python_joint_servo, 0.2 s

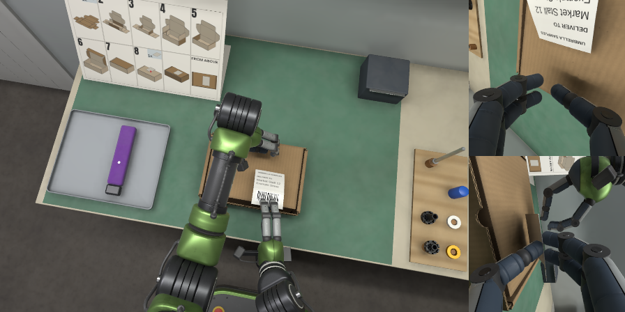R joints -46 -8 111 -21 -68 39, 511 63 904, 97 20 -17, 18 -4 98, 0, tips 0 -12 143, 12 2 145, -12 2 145. L joints -6 31 76 -3 -108 -79, 652 85 887, 6 -59 -80, -9 80 -60, 9, tips 0 13 146, 12 -12 147, -12 -13 147. Torso joints 604. Base. Camera 391 128 1760, 25 4 -97, 19 -98 1
right.servo_j([-0.809, -0.141, 1.943, -0.364, -1.188, 0.672])
right.gripper.move(0.000)
right.move_thumb(0.000, -0.012, 0.143)
right.move_index(0.012, 0.002, 0.145)
right.move_middle(-0.012, 0.002, 0.145)
left.servo_j([-0.106, 0.547, 1.321, -0.059, -1.882, -1.371])
left.gripper.move(0.009)
left.move_thumb(0.000, 0.013, 0.146)
left.move_index(0.012, -0.012, 0.147)
left.move_middle(-0.012, -0.013, 0.147)
torso.move(0.604)
base.move(0.000, 0.000, 0.000)

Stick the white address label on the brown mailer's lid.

right.servo_j([-0.790, -0.103, 1.937, -0.349, -1.210, 0.642])
right.move_thumb(0.000, -0.008, 0.142)
right.move_index(0.012, -0.002, 0.143)
right.move_middle(-0.012, -0.003, 0.143)
left.move_thumb(0.000, 0.014, 0.146)
left.move_index(0.012, -0.013, 0.147)
